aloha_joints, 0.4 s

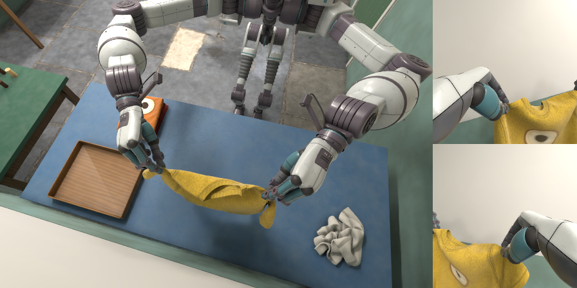R joints 135 47 -84 79 87 -29 41, 991 -190 499, 43 61 -67, 85 -2 53, 0, tips 21 51 152, 25 69 153, 9 55 79. L joints 133 38 -76 79 69 -41 50, 994 100 527, 45 -50 -74, -85 2 -53, 0, tips 19 -50 151, 25 -66 154, 9 -56 78. Torso joints 352. Base. Camera 1121 14 1053, -38 -12 -92, -25 97 -2
[2.326, 0.669, -1.327, 1.374, 1.208, -0.713, 0.873, 0.00, 0.019, -0.050, 0.151, 0.025, -0.066, 0.154, 0.009, -0.056, 0.078, 2.352, 0.827, -1.471, 1.381, 1.526, -0.499, 0.708, 0.00, 0.021, 0.051, 0.152, 0.025, 0.069, 0.153, 0.009, 0.055, 0.079, 0.352, 0.000, 0.000, 0.000]

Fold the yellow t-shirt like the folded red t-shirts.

[2.326, 0.670, -1.327, 1.375, 1.207, -0.713, 0.874, 0.00, 0.024, -0.069, 0.144, 0.029, -0.047, 0.145, 0.009, -0.056, 0.079, 2.353, 0.827, -1.471, 1.381, 1.526, -0.499, 0.708, 0.00, 0.024, 0.069, 0.144, 0.028, 0.050, 0.146, 0.009, 0.055, 0.080, 0.352, 0.000, 0.000, 0.000]
